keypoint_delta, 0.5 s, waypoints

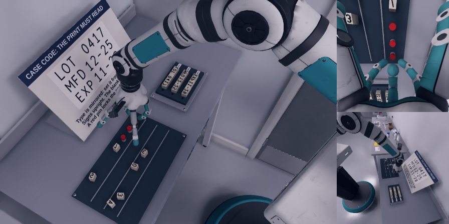R -117 796 509, -4 100 -8, -15 7 99, 92, tips 0 -119 127, 112 -36 129, 13 18 147, 13 -17 94, -21 -7 147. Base. Camera 849, 0 83 55, 100 0 0

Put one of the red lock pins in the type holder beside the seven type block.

R502526502499500496499501505t500500500i500500500m500500500r500500501l500499500 B500500500
